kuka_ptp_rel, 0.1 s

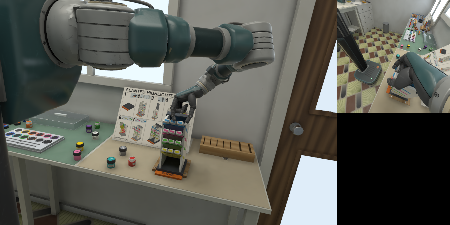R joints 93 53 -115 74 142 -85 -73, 464 -248 263, -48 -1 -88, -2 100 0, 20, tips 16 23 124, 15 72 125, 6 43 73, -10 41 64, -21 39 58. Torso joints 838. Base. Camera -306 -369 542, 93 20 -32, 24 -97 8

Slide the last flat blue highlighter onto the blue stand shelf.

PTP_REL {A1 0.10, A2 0.11, A3 0.00, A4 0.26, A5 -0.03, A6 0.05, A7 0.15}
GRIP(19.7)
SET_thumb({thumb_x -0.4, thumb_y -1.2, thumb_z 0.0})
SET_index({index_x -0.5, index_y 0.9, index_z 0.2})
